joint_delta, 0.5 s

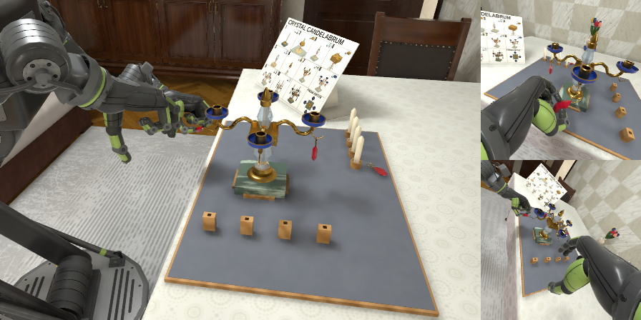R joints 73 101 -57 119 117 -59 -22, 372 -363 305, 14 11 -98, 77 61 18, 70, tips 15 4 124, 24 89 125, 6 89 125, -10 40 66, -21 39 60. L joints 27 16 -51 121 -5 -75 96, 472 -38 141, 34 -64 -69, -92 -37 -11, 9, tips 17 -29 106, 18 -61 107, 6 -44 68, -10 -42 60, -22 -40 54. Torso joints 399. Base. Camera 440 -911 616, 13 83 -54, 99 -15 1

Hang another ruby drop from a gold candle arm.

R500500500500500500500499t500500500r500500499l500500500 L505498503499505497497498t500499499i500502499m500500500r500500499l500500500
